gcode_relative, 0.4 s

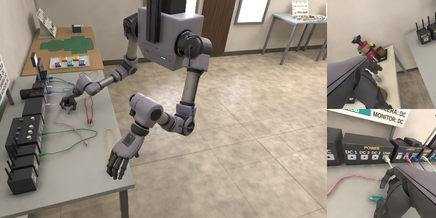R 407 -448 21, 27 21 -94, 47 -88 -6, 13, tips 15 27 108, 23 67 110, 5 43 74, -11 40 66, -27 37 60. L 522 321 262, 0 0 -100, -100 0 0, 96, tips 15 12 123, 26 -106 124, 5 -106 125, -16 -106 122, -40 -102 103. Base. Camera 837 792 897, -60 -56 -57, -71 70 6

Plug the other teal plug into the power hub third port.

T1 G91 G1 X-2.2 Y4.0 Z-9.9 A0.0 B0.0 C0.0 S13.0
